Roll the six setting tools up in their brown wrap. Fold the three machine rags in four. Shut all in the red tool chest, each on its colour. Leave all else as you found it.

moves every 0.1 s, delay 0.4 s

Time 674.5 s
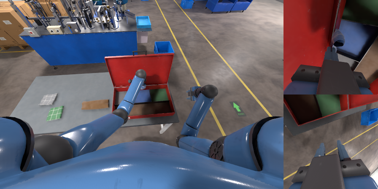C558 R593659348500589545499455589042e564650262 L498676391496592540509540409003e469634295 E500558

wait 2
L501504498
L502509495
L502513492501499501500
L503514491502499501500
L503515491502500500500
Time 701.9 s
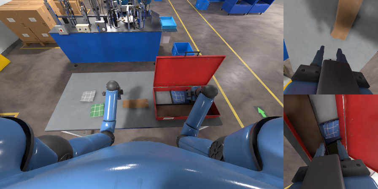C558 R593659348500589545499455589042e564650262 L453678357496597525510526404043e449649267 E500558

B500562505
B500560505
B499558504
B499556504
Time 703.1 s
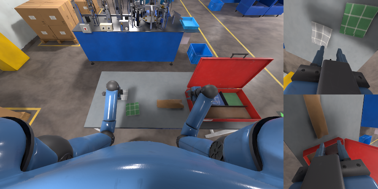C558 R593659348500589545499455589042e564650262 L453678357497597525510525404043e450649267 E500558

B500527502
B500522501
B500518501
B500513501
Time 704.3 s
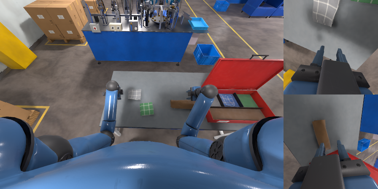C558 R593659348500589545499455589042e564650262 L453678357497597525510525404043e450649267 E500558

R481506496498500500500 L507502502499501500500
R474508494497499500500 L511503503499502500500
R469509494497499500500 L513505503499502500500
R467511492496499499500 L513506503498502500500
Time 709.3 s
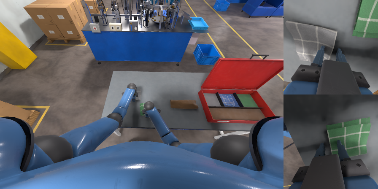C558 R514715328500600509488491599042e552652252 L481716370501600508496508400041e460639290 E500558

R499503502 L500503501
R499503503500501500489 L501503502500500500490
R499502505 L501502504
R500501504500500500494 L500502505500500500494
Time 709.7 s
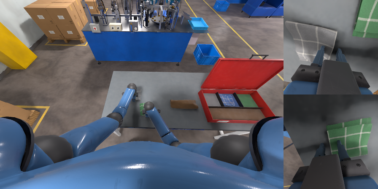C558 R514716328500600509488491599042e552652253 L481716371500600508496508400041e461639291 E500558

R500502504 L500502504
R500502503500500500495 L500502503500500500495
R500502503 L500502502
R500502502500500500495 L500502502500500500495
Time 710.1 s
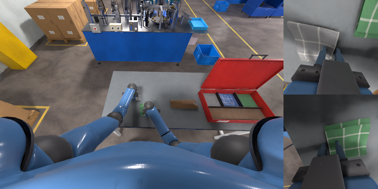C558 R514716329499600509489491599031e552652255 L482716372500600508496508400031e461638292 E500558

R500502503 L500502503
R500502503500500500494 L500503503500500500494
R500502503 L500503503
R500503503499500500496 L499502502499500500497
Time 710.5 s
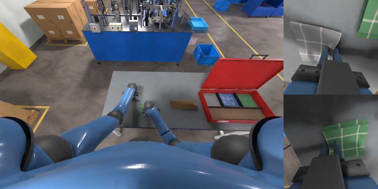C558 R514716331499600509489491599021e551652255 L482716373500600508496508400020e461637293 E500558

R500502503 L499502503
R500503502 L500503503
R500503503 L500503503500500500500
hold
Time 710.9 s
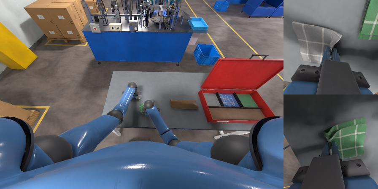C558 R514716332499600510489490599011e551651256 L482716374500600509496509400011e461636294 E500558

R500503501 L500502502
R500502501
hold
hold
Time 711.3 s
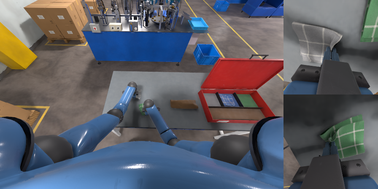C558 R514716333499600509489491599007e550651257 L482716375500600508496508400007e462635296 E500558

hold
L499503500
hold
hold
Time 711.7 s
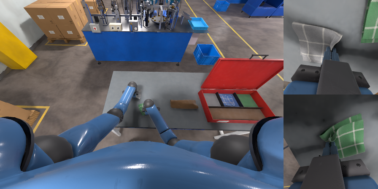C558 R514716333499600509489491599006e550651257 L482716375500600508496508400007e462635296 E500558

hold
R500499500501500500500 L500499500500500500500
R500496501 L500496501501500500500
R500492501502500500495 L500492502502500500495
R500489501503500500500 L500489501503500500500
R500487500503499500500 L500488500503500499500
R500487501503499500500 L500487500503500499500
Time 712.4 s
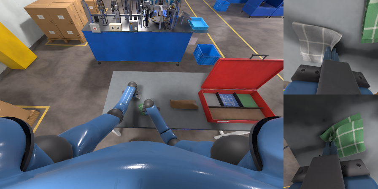C558 R514715333499600510489490599005e550651257 L482715375500600509496509400006e462635295 E500558

R500488501503500500500 L500489501503500500500
R500490501 L501491502
R500493501501500500500 L501493501502500500500
R500495501502500500500 L500495501
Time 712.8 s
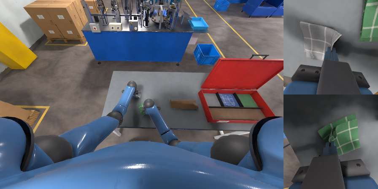C558 R514710334499599514488486598003e551652255 L482711376501599513496513401003e461638292 E500558

hold
R500499500 L500498500
hold
L500500500
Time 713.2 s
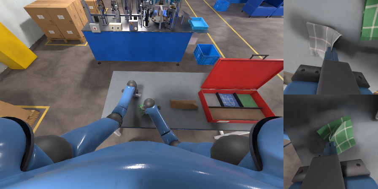C558 R514706334499599517489483598003e552652254 L482707376501599516496516401003e460639289 E500558

hold
hold
hold
hold
hold
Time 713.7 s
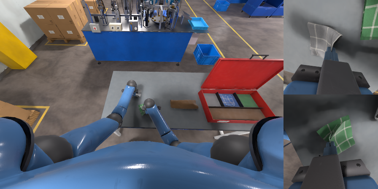C558 R514706334499598518489482598003e552652253 L482707376501599516496516401003e460639289 E500558

hold
R500503499501500501500
R500506498503500501500
R501507496504500501500
R500507495505500501500
R500508494
R501508495502500500500
R501506495
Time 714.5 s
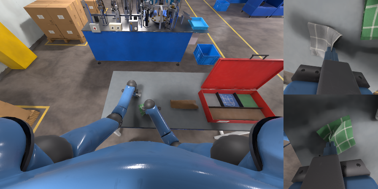C558 R514708334498598519489481597003e553652252 L482707376501599516496516401003e460639289 E500558

R500504497
hold
R500500499
hold
